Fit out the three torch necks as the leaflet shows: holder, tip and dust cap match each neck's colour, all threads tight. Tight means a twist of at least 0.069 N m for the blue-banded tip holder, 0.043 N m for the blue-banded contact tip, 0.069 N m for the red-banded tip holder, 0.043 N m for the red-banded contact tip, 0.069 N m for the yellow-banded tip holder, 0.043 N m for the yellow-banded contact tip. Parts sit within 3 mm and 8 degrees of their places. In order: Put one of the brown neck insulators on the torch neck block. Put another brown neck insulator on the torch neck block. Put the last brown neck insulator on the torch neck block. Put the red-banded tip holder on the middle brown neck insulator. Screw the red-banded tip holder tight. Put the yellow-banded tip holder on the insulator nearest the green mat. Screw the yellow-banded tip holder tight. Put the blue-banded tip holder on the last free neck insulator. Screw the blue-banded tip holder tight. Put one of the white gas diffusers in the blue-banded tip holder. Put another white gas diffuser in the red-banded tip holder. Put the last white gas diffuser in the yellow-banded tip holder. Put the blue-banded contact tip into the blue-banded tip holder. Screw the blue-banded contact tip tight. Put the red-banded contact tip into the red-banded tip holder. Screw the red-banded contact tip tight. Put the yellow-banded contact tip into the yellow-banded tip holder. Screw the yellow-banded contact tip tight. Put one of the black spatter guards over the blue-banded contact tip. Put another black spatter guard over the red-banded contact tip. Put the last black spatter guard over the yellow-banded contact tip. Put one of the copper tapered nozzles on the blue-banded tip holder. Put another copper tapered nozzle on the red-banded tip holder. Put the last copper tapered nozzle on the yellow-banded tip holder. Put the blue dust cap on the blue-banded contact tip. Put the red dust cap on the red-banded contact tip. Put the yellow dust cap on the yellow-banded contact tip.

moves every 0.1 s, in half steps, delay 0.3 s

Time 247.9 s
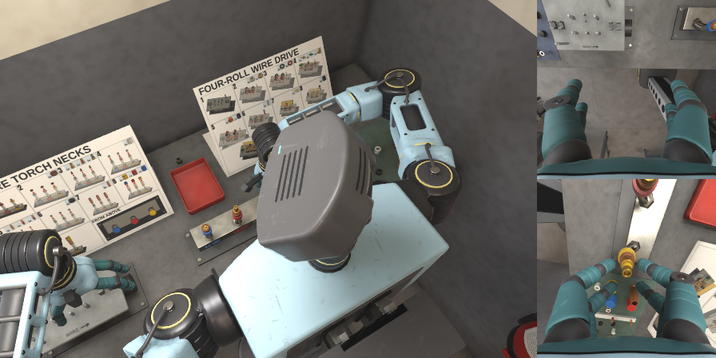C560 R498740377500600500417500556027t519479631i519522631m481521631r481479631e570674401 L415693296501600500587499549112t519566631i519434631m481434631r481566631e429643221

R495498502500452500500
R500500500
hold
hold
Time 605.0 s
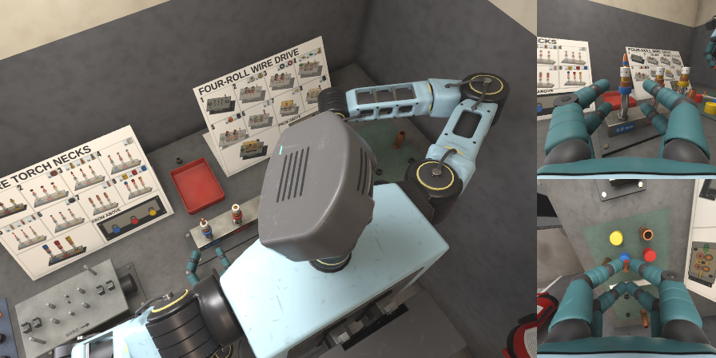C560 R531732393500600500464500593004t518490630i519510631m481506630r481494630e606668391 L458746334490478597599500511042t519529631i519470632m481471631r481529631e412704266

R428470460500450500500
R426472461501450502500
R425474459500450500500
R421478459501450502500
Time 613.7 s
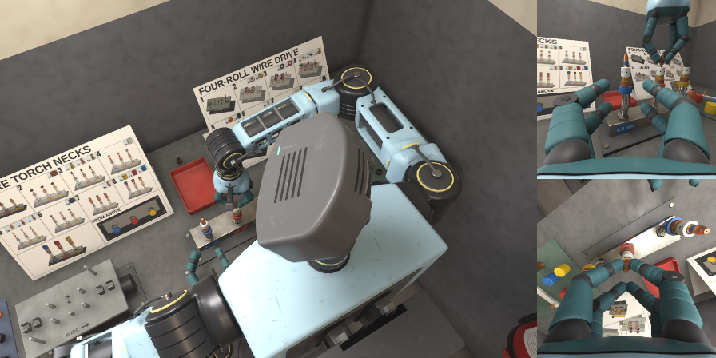C560 R476731366500600500400500498005t518490630i519511630m481506630r481494630e545669397 L458746334490478597599500511042t519529631i519470632m481471631r481529631e412705266

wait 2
Ri500493498
hold
Ri500495499m500497499r500503499
Rt500501500i500498499m500499500r500501500
Rt500499500i500501499m500501500r500499500
Rt500497500i500503499m500503500r500497500
Rt500495500i500505500m500505500r500495500
Ri500504500
Rt500498500m500507500r500494500
Rt500499500r500495500
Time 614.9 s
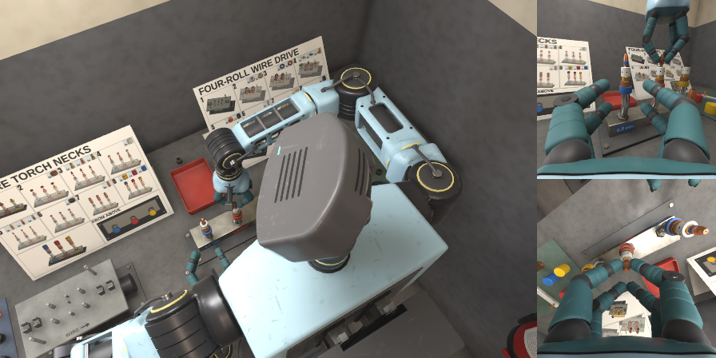C560 R476730366500600500400500498009t518487630i519513631m481508630r481492630e545669397 L458746334490478597599500511042t519529631i519470632m481471631r481529631e412705266

Ri500501500m500505500r500495500
hold
hold
hold
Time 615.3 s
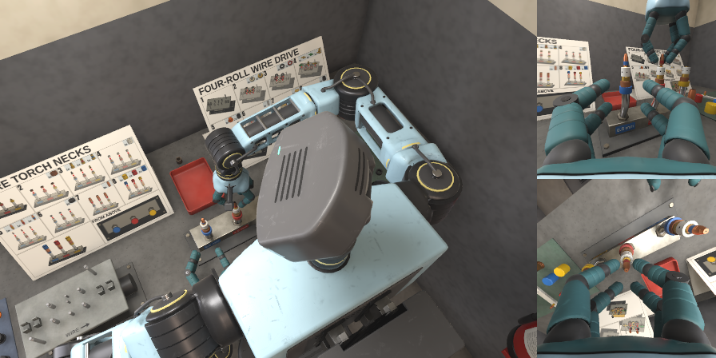C560 R476730366500600500400500498016t518484630i519516631m481515630r481486630e545669397 L458746334490478597599500511042t519529631i519470632m481471631r481529631e412704266

R503500501500486500500
R501500502500474500500
R501500502500474500500
hold
hold
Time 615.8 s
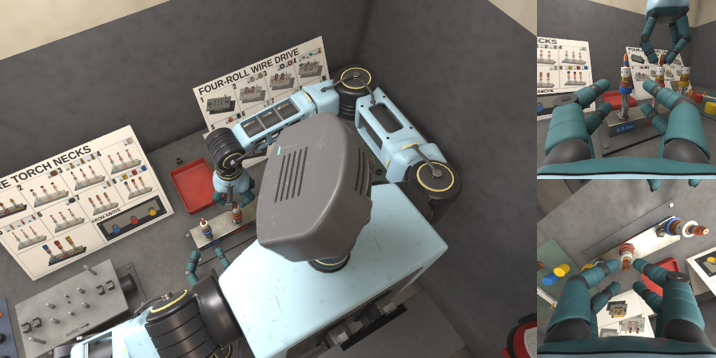C560 R476731366500600500400500493016t518484631i519516631m481517631r481483631e545669397 L458746334490478597599500511042t519529631i519470632m481471631r481529631e412704266

hold
hold
R504500500
hold
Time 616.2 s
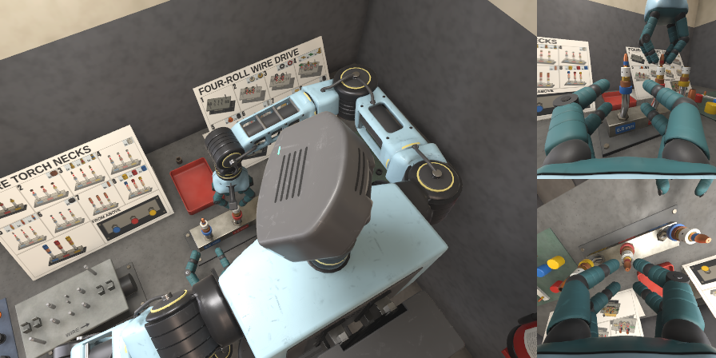C560 R475731366500600500401500485016t518484631i519516631m481517631r481483631e545669397 L458746334490478597599500511042t519529631i519470632m481471631r481529631e412704266

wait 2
Rt500504500i500496500m500496500r500504500
hold
Ri500496500
Rt500504500i500496500m500496500r500504500
Ri500501500m500496500r500504500
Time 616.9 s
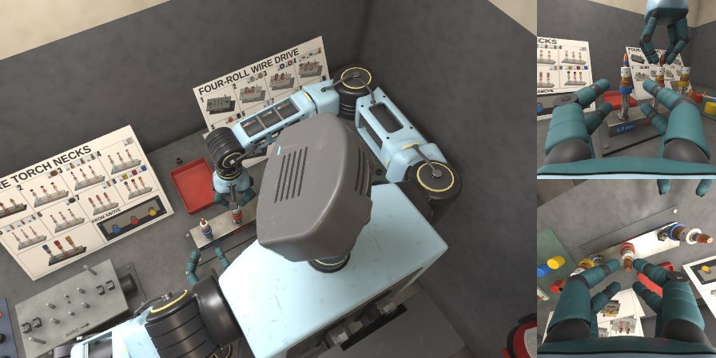C560 R476731366500600500401500485012t518486631i519514631m481514631r481485631e545669397 L458746334490478597599500511042t519529631i519470632m481471631r481529631e412704266

Rt500504501i500501500
Rt500504501m500496501r500504501
Rt500499501m500496501r500504501
Rt500498500m500496501r500504501
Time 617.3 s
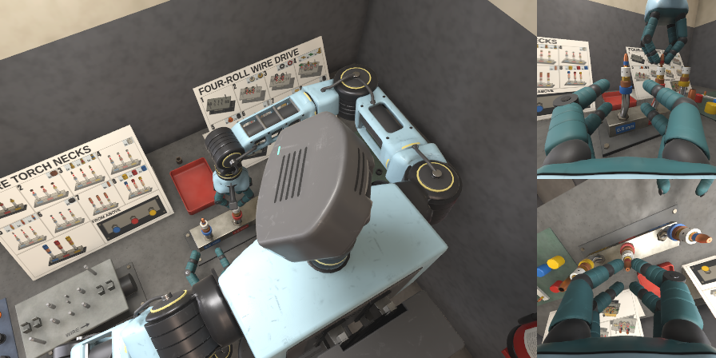C560 R475731366500600500401500485008t518490631i519514631m481510631r481490631e545669397 L458746334490478597599500511042t519529631i519470632m481471631r481529631e412705266

Rt500503499i500498499m500499499r500501499
Rt500508497i500491497m500493496r500507496
Rt500512495i500486494m500488493r500512493
Rt500513494i500483493m500485492r500515492
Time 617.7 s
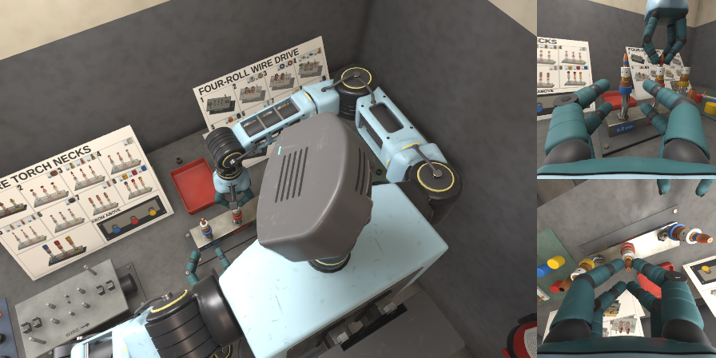C560 R475731366500600500401500485007t518491631i519514631m481507631r481493631e545669397 L458746334490478597599500511042t519529631i519470632m481471631r481529631e412705266

hold
Rt500511495
hold
hold
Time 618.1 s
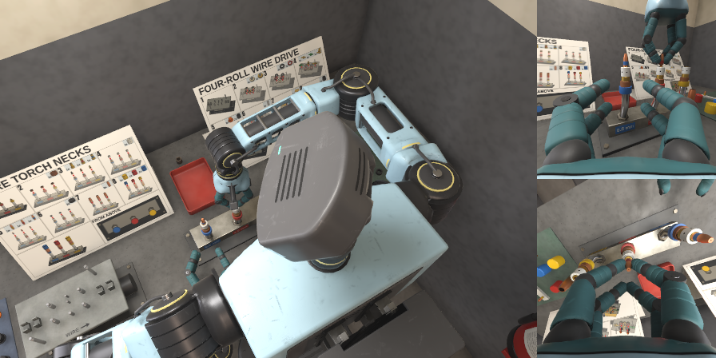C560 R476731367500600500401500485004t518493631i519513631m481506630r481494630e545669397 L458746334490478597599500511042t519529631i519470632m481471631r481529631e412705266

R504500498498510501500
R506500499498524501500
R508500499500540500500
R510502498500548500500
R510502498500552500500
R510502498500552500500
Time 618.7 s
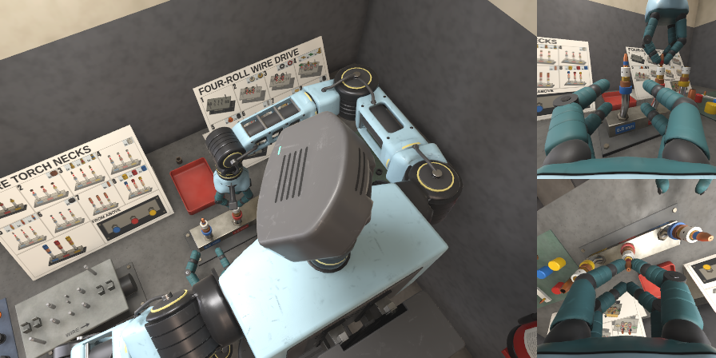C560 R476731366500600500400500492004t518493631i519513631m481506630r481494630e546670397 L458746334490478597599500511042t519529631i519470632m481471631r481529631e412704266

R509502496500552500500
R509502496500552500500
R509502496500552500500
R508502494500552500500
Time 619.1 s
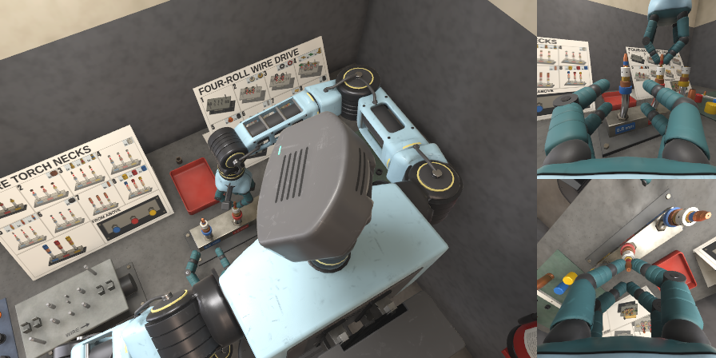C560 R477731366500600500402500521004t518493631i519513631m481506630r481494630e547670397 L458746334490478597599500511042t519529631i519470632m481471631r481529631e412704266

R508500494500554500500
R508500494500554500500
R508502494500554500500
R508502492500552500500
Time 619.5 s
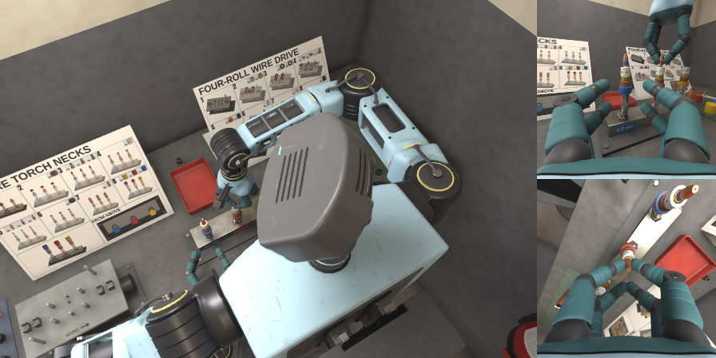C560 R478731365500600499414500551004t518493631i519513631m481506630r481494630e548671398 L458746334490478597599500511042t519529631i519470632m481471631r481529631e412704266

R508500492500552500500
R508500492500552500500
R506500493500552500500
R505502491500552500500
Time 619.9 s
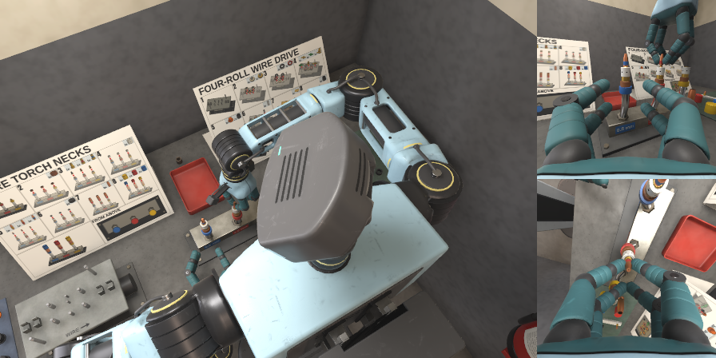C560 R479731364500600499433500574004t518493631i519513631m481506630r481494630e548671398 L458746334490478597599500511042t519529631i519470632m481471631r481529631e412704266

R505500491500552500500
R505500491500552500500
R505502491500552500500
R505502491500552500500
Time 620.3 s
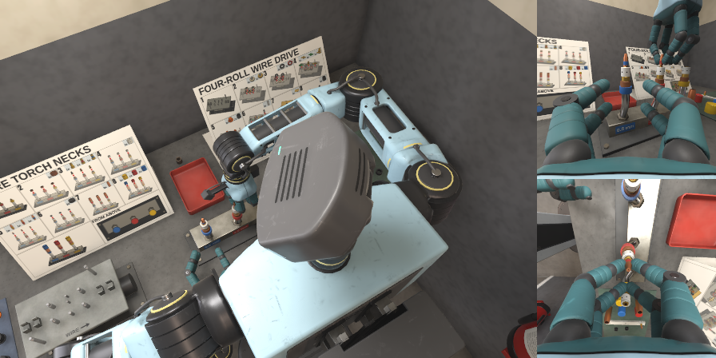C560 R480731363500600499454500589004t518493631i519513631m481506630r481494630e548672398 L458746334490478597599500511042t519529631i519470632m481471631r481529631e412704266

R502500490500552500500
R502500490500552500500
R502502490500552500500
R500502491500552500500
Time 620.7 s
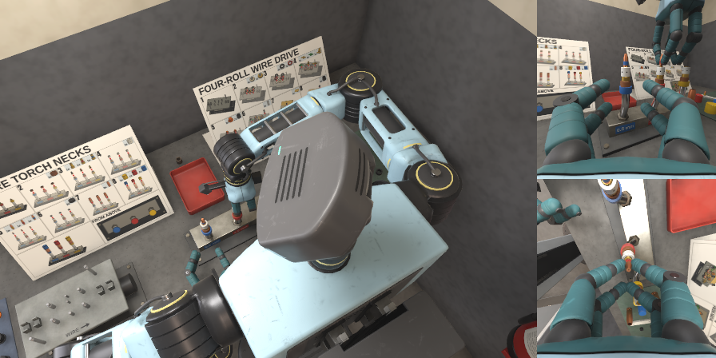C560 R480731362499600499481500598004t518493631i519513631m481506630r481494630e548673398 L458746334490478597599500511042t519529631i519470632m481471631r481529631e412704266

R500500491500552500500
R500500491500552500500
R500500491500552500500
R499502492500552500500
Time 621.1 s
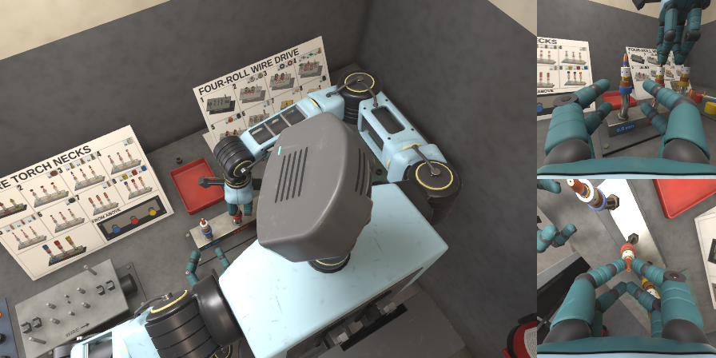C560 R480731361499600500510500599004t518493631i519513631m481506630r481494630e547674397 L458746334490478597599500511042t519529631i519470632m481471631r481529631e412704266

R499500492500552500500
R499500492500552500500
R497500493500552500500
R497502493500552500500
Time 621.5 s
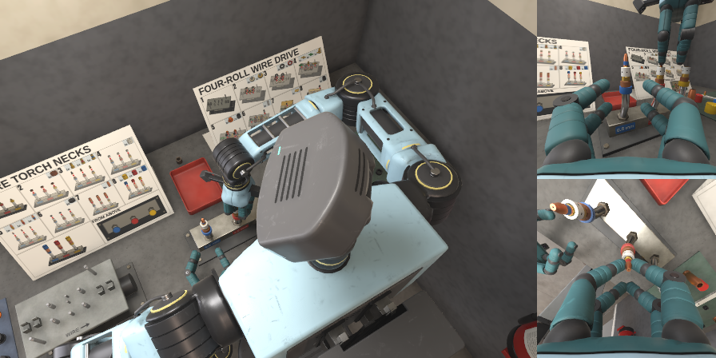C560 R479731359499600500542500591004t518493631i519513631m481506630r481494630e546675397 L458746334490478597599500511042t519529631i519470632m481471631r481529631e412704266

R497502493500552500500
R498500495500552500500
R496500495500552500500
R496500495500552500500
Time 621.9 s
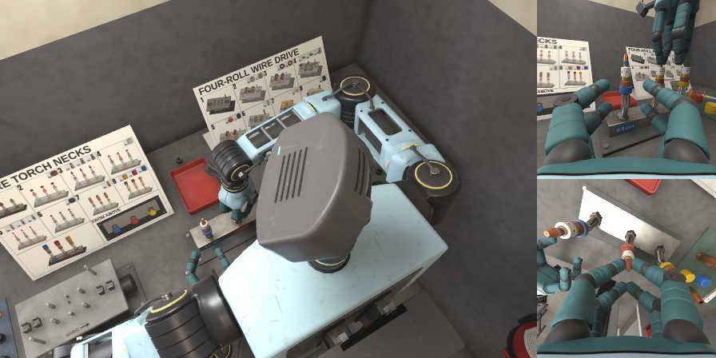C560 R478731358499600500566500575004t518493631i519513631m481506630r481494630e545676396 L458746334490478597599500511042t519529631i519470632m481471631r481529631e412704266

R496500495500544500500
hold
hold
hold
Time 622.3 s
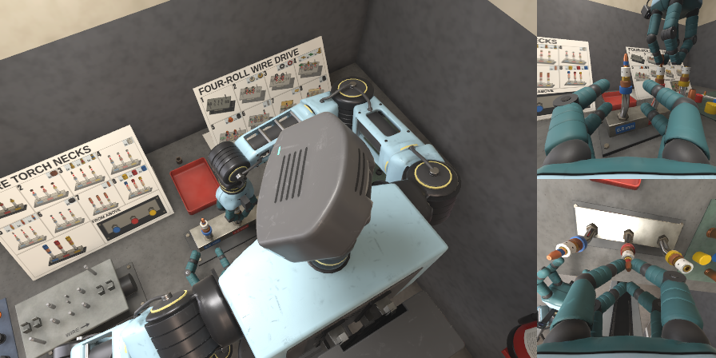C560 R477731358499600501583500556004t518493631i519513631m481506630r481494630e544677395 L458746334490478597599500511042t519529631i519470632m481471631r481529631e412705266

R504500498
hold
R502500499500504500500
R501502497500518500500
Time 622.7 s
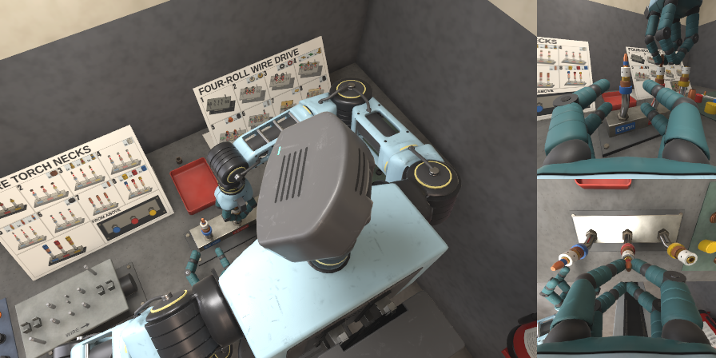C560 R477731357500600501588500548004t518493631i519513631m481506630r481494630e544677395 L458746334490478597599500511042t519529631i519470632m481471631r481529631e412705266

R499500498500532500500
R497500497498544501500
R495500498498550501500
R495502498501552502500
R495502498501554502500
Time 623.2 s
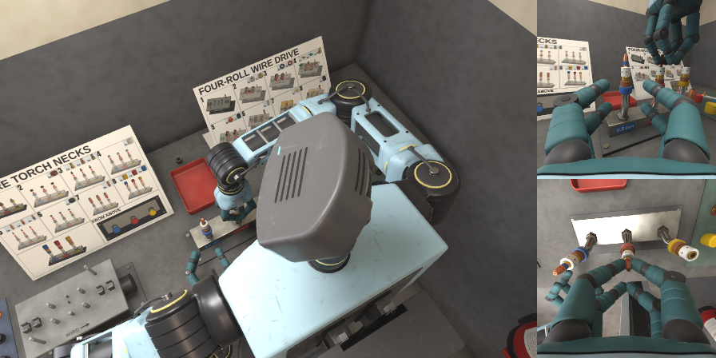C560 R476731357500600500595500533004t518493631i519513631m481506630r481494630e543677395 L458746334490478597599500511042t519529631i519470632m481471631r481529631e412704266

R495500498500552500500
R496500500500552500500
R496500500500552500500
R494502501500552500500
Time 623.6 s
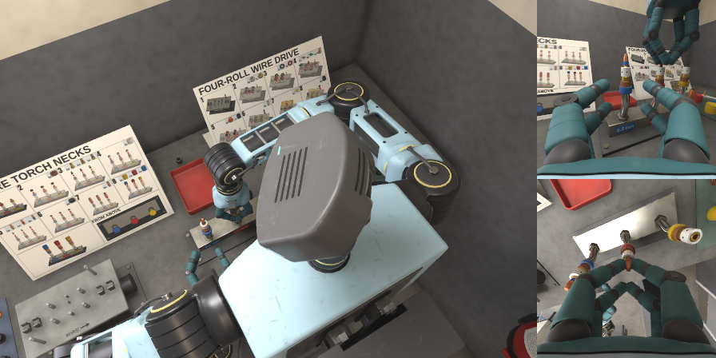C560 R475731357499600501600501504004t518493631i519513631m481506630r481494630e542678394 L458746334490478597599500511042t519529631i519470632m481471631r481529631e412705266

R495500502500552500500
R495500502498552501500
R495500504498554501500
R497500503501554502500
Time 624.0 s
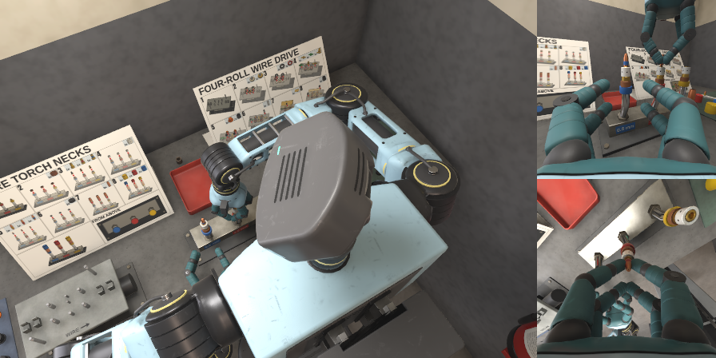C560 R474731358500600501598500479004t518493631i519513631m481506630r481494630e541679394 L458746334490478597599500511042t519529631i519470632m481471631r481529631e412705266

R497502503500552500500
R497500503500552500500
R497500503500552500500
R498500505501552502500
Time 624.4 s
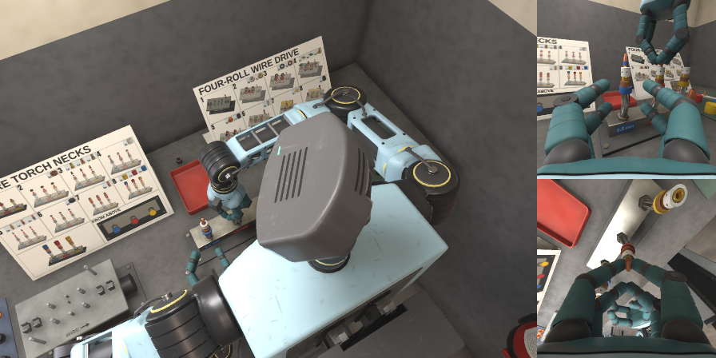C560 R473731358500600501587501451004t518493631i519513631m481506630r481494630e541680393 L458746334490478597599500511042t519529631i519470632m481471631r481529631e412705266

R498500505501552502500
R498502505500552500500
R498500505500552500500
R498500505500552500500i499484492
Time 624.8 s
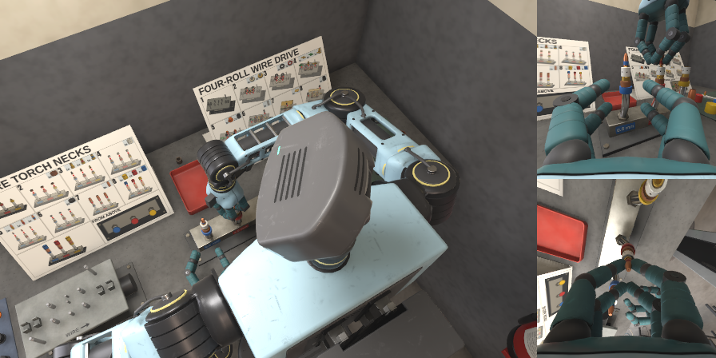C560 R472731359500600501569501428004t518493631i519513631m481506630r481494630e540681393 L458746334490478597599500511042t519529631i519470632m481471631r481529631e412705266

R501500506500552500500
R501500506499552503500i499484492
R501500506499552503500i499484493
R501500506501552502500
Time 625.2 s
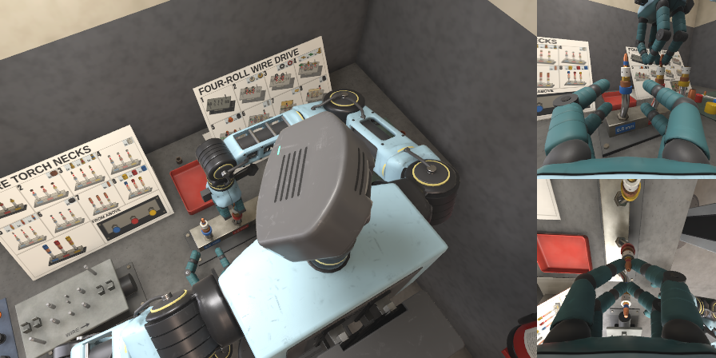C560 R471731360500600501546501411003t518493631i519513630m481506630r481494630e540682392 L458746334490478597599500511042t519529631i519470632m481471631r481529631e412705266

R503500507500552500500
R503500507500552500500
R503502507500552500500
R503502507500554500500
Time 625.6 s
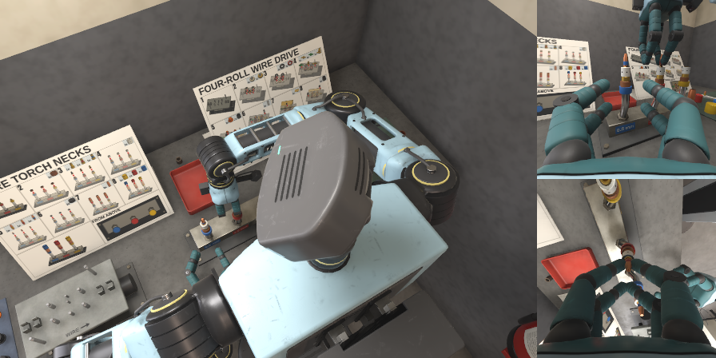C560 R471731362500600501518501402004t518493631i519513630m481506630r481494630e541683392 L458746334490478597599500511042t519529631i519470632m481471631r481529631e412705266

R505500507500554500500
R505500507500552500500
R505500507500552500500
R507500506501552502500
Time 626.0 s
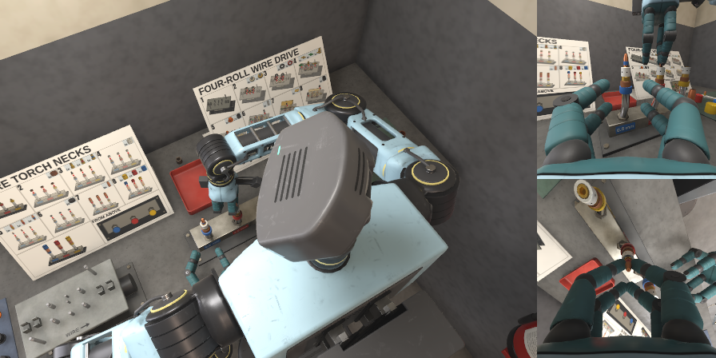C560 R471731363500600501488501401003t518493631i519513630m481506630r481494630e541684392 L458746334490478597599500511042t519529631i519470632m481471631r481529631e412704266

R507500506501552502500
R507500506501552502500i499484493
R507502506498552501500i499484493
R507502506498550501500i499484493
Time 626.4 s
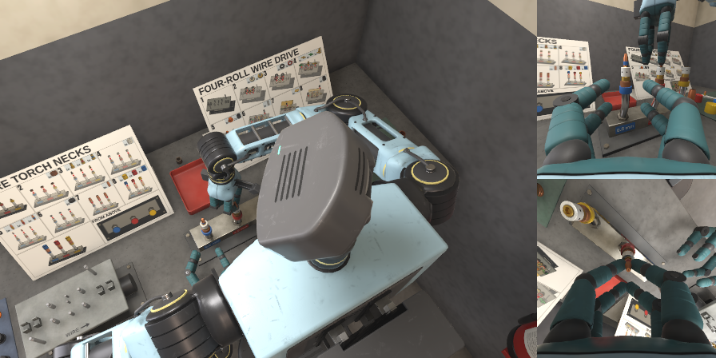C560 R472731364500600501460501408004t518493631i519513630m481506630r481494630e542686392 L458746334490478597599500511042t519529631i519470632m481471631r481529631e412704266

R505500502500536500500i499484493
R504500500i499484493
Ri499484493
Ri499484493
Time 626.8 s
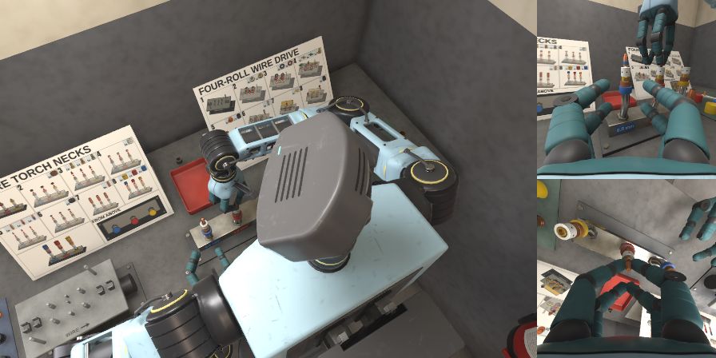C560 R472731365500600500437500422003t518493631i519513630m481506630r481494630e543687392 L458746334490478597599500511042t519529631i519470632m481471631r481529631e412704266

Ri499484493
Ri499484493
Rt500505498i499492497m500493497r500507497
Rt501500500i500500499m500501500r500501500
Rt500498500i500502500m500502500r500498500
Rt500496500i500504500m500504500r500496500
Rt500492500i500508501m500508500r500492500
Rt500491500r500492501
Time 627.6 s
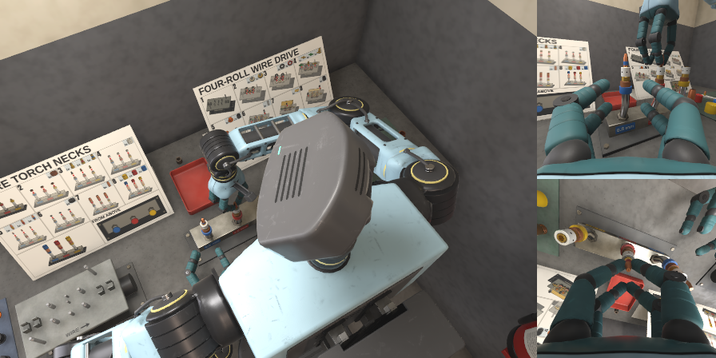C560 R473731365501600500435501424007t518491631i519514630m481508630r481493630e543687392 L458746334490478597599500511042t519529631i519470632m481471631r481529631e412705266

Rt500494500i500502501m500507501r500493501
Rt500498500i500497500
hold
Rr500498500
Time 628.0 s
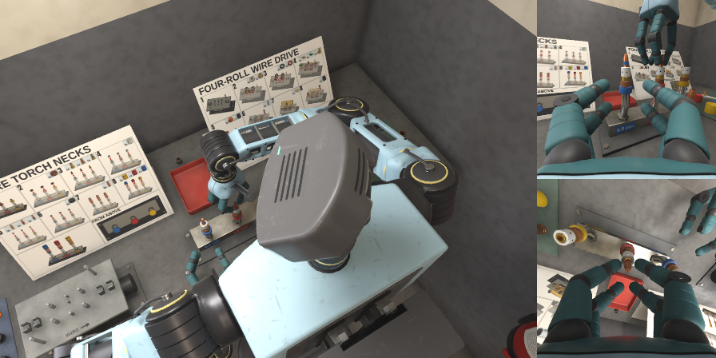C560 R472731365500600500435501424021t518483631i519520631m481514630r481487631e543687392 L458746334490478597599500511042t519529631i519470632m481471631r481529631e412704266

Ri500499500
hold
hold
R501500497500482500500
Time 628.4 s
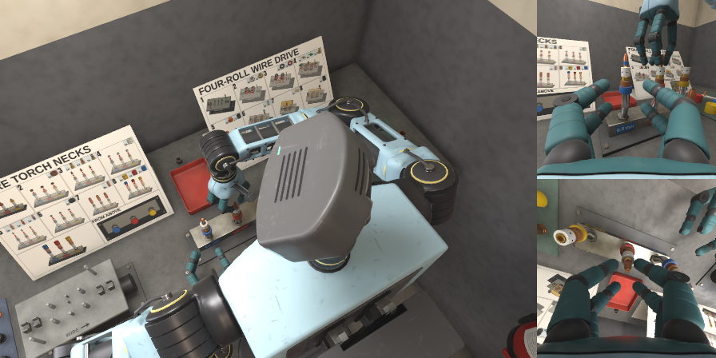C560 R472731365500600500435501424018t518483631i519517631m481516631r481483631e543687392 L458746334490478597599500511042t519529631i519470632m481471631r481529631e412704266

R498500495500462500500
R496500491500432500500
R494498487500408500500
R495498483500392500500
R498500481500386500500
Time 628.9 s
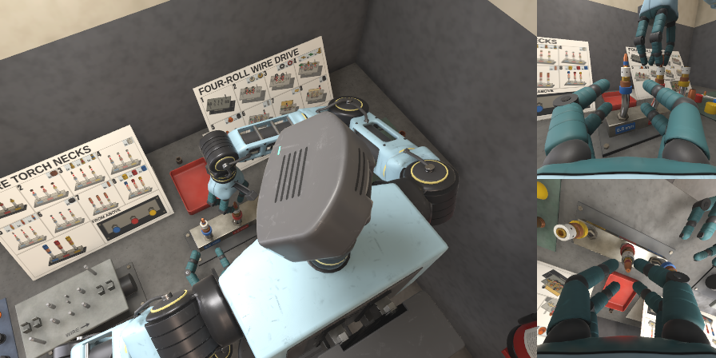C560 R472732365501600500448501414018t518483631i519517631m481516631r481483631e542686392 L458746334490478597599500511042t519529631i519470632m481471631r481529631e412705266

R502500479500384500500
R505498481501384502500
R509498481500384500500
R510498483500384500500
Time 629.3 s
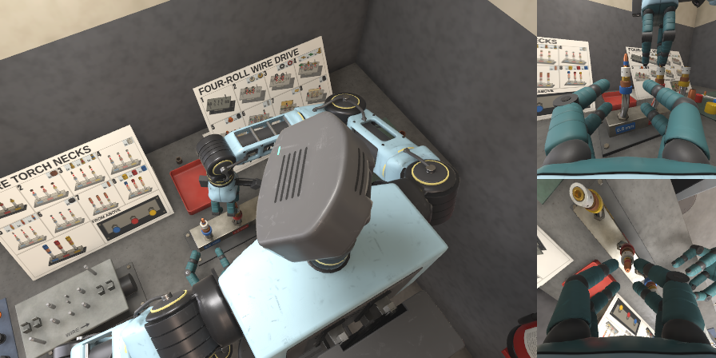C560 R471732362500600501507501400018t518483631i519517631m481517631r481483631e541684392 L458746334490478597599500511042t519529631i519470632m481471631r481529631e412705266

R512500484500382500500
R515500485500382500500
R516498486500382500500
R519498487500384500500
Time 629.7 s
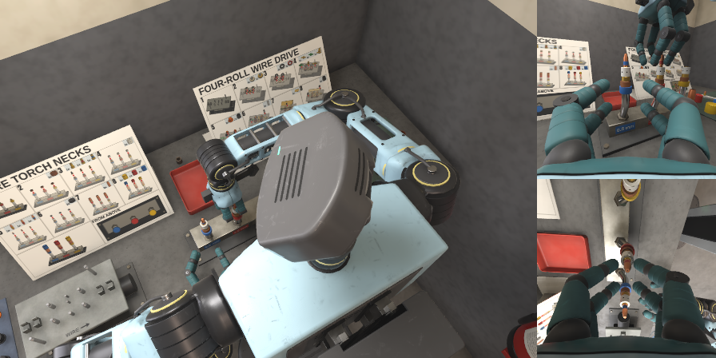C560 R472732359500600501572501431018t518483631i519517631m481517631r481483631e540681393 L458746334490478597599500511042t519529631i519470632m481471631r481529631e412705266

R518498492500384500500
R520498496500384500500
R522500499500384500500
R522500501500382500500
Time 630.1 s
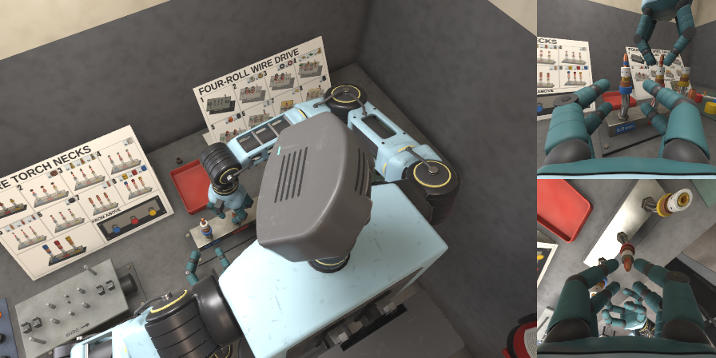C560 R474731357499600501599501488018t518483631i519517631m481517631r481483631e541678394 L458746334490478597599500511042t519529631i519470632m481471631r481529631e412705266

R522500506500384500500
R520500506500384500500
R517502510500384500500
R516500512500382500500
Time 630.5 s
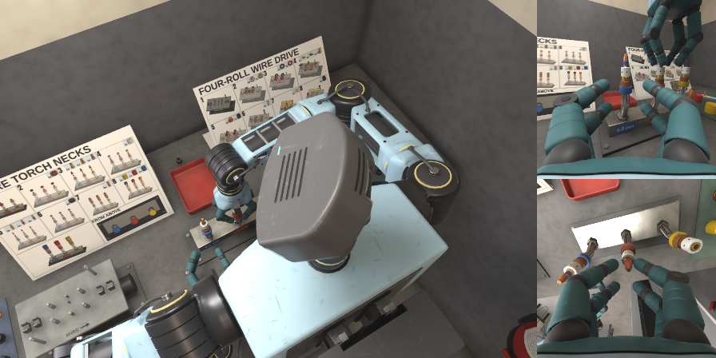C560 R477732357499600500590501544018t518483631i519517631m481517631r481483631e544676395 L458746334490478597599500511042t519529631i519470632m481471631r481529631e412705266

R514500516502382499500
R512498517502382499500
R508500518500384500500
R506500519500384500500
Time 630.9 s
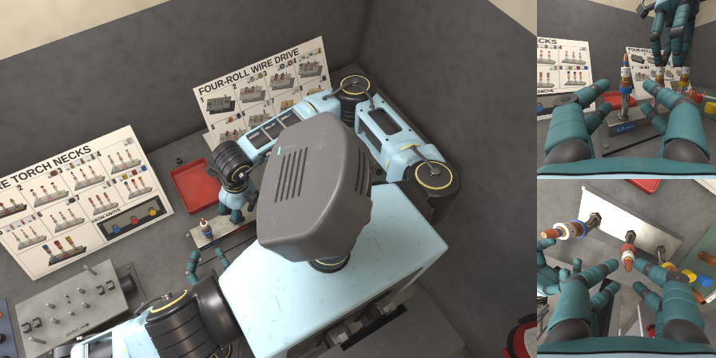C560 R479732359499600500544500590018t518483631i519517631m481517631r481483631e546674397 L458746334490478597599500511042t519529631i519470632m481471631r481529631e412704266

R502500519500384500500
R499500518500382500500
R496498517500382500500
R494498516500382500500
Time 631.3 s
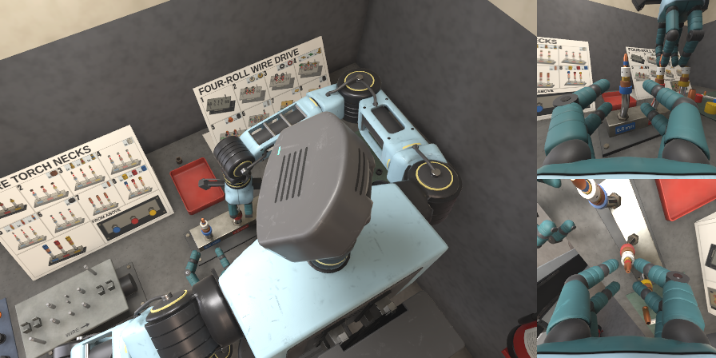C560 R480732362499600500481500598018t518483631i519517631m481517631r481483631e548672398 L458746334490478597599500511042t519529631i519470632m481471631r481529631e412704266

R493498514500384500500
R490500513500384500500
R489500509500384500500
R486498508501386502500
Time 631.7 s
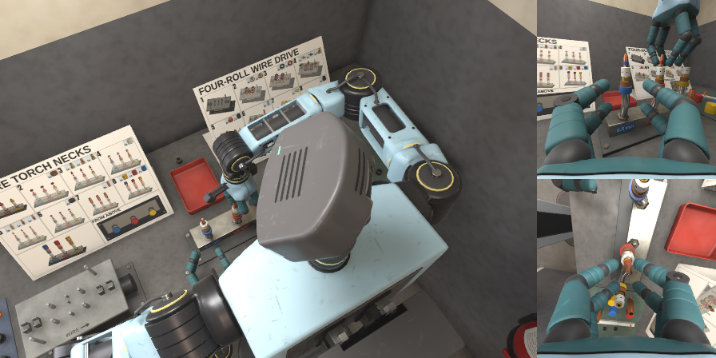C560 R479732365500600499425500567018t518483631i519517631m481517631r481483631e548670398 L458746334490478597599500511042t519529631i519470632m481471631r481529631e412704266

R486498504501400502500
R490498502501422502500
R494498501502450499500
hold
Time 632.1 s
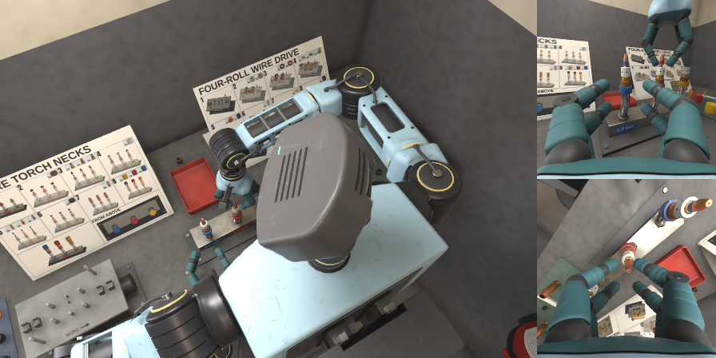C560 R477732367500600499400500510018t518483631i519517631m481517631r481483631e547669397 L458746334490478597599500511042t519529631i519470632m481471631r481529631e412705266

hold
hold
R504500498
hold
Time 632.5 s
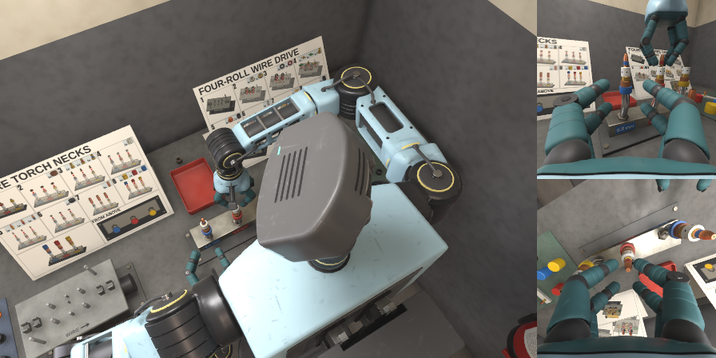C560 R476732367500600500401500488018t518483631i519517631m481517631r481483631e545669397 L458746334490478597599500511042t519529631i519470632m481471631r481529631e412705266

hold
R503500497
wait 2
R501500497
Rt500505500i500495500m500495500r500505500
hold
Rt500505500i500495500m500495500r500505500
Rt500505500i500495500m500495500r500505500
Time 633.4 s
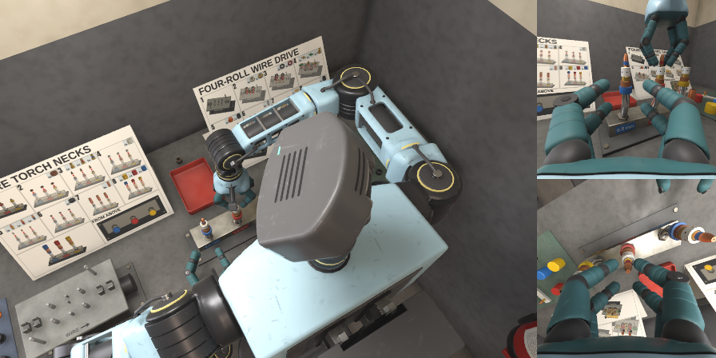C560 R476732366500600500401501488017t518483631i519516631m481516631r481483631e545669397 L458746334490478597599500511042t519529631i519470632m481471631r481529631e412704266

Rt500505500i500499500m500495500r500505500
Rt500505500m500495500r500505500
Rt501500500m500495500r500505500
Rt500502499i500498499m500497500r500503500
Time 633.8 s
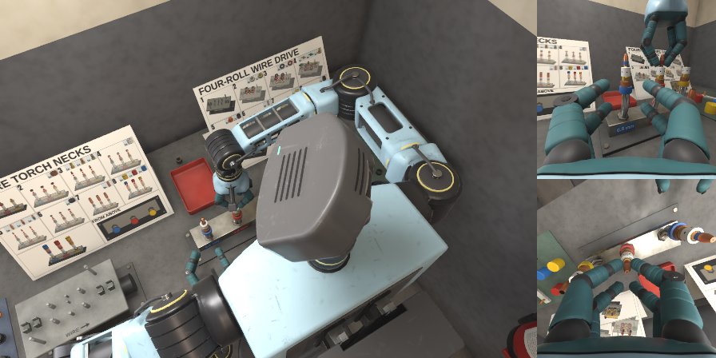C560 R475732366500600500401500488007t518489631i519513632m481510631r481489631e545669397 L458746334490478597599500511042t519529631i519470632m481471631r481529631e412704266

Rt500506497i500489496m500493496r500507496
Rt500512495i500482492m500485492r500514492
Rt500515493i500477489m500481488r500519489
hold
hold
